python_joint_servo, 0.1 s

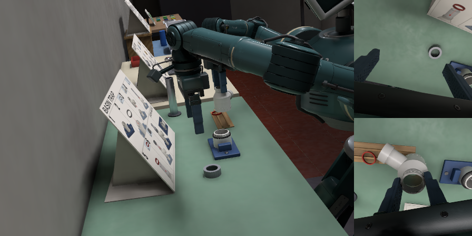R joints -45 100 68 129 -70 103 -145, 308 -323 151, -1 -1 -100, -25 97 -1, 38. L joints 116 26 -95 88 -67 98 -118, 463 92 207, 0 0 -100, 0 -100 0, 110. Torso joints 305. Base. Camera 580 1056 569, -7 -94 -34, -98 13 -15
right.servo_j([-0.778, 1.751, 1.181, 2.249, -1.219, 1.802, -2.526])
right.gripper.move(0.038)
left.servo_j([2.030, 0.451, -1.654, 1.528, -1.163, 1.706, -2.053])
left.gripper.move(0.110)
torso.move(0.305)
base.move(0.000, 0.000, 0.000)

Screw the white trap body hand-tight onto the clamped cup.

right.servo_j([-0.808, 1.959, 1.178, 2.237, -1.157, 1.665, -2.706])
right.gripper.move(0.030)
left.servo_j([2.031, 0.450, -1.653, 1.526, -1.162, 1.708, -2.054])
torso.move(0.304)
